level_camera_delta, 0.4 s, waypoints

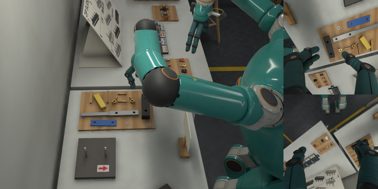R 232 730 1063, 0 100 0, -47 0 -88, 126, tips 0 -75 146, 12 74 147, -12 74 147. L 31 828 898, 0 100 0, -95 0 31, 58, tips 0 38 146, 12 -37 147, -12 -37 147. Camera 971, 2 69 72, 100 -3 0

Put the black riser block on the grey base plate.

R500500500 L512543518500471500480t500490498i500508499m500508499
